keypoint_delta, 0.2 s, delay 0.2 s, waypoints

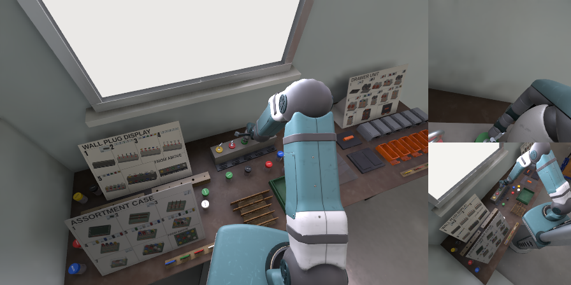R 160 794 589, -19 98 4, 23 0 97, 1, tips 12 33 125, 17 54 126, 6 44 70. Base. Camera 910, 0 82 58, 100 0 0

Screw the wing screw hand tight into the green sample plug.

R513506491476493521478492511t504504499i500495499m500500500 B500500500
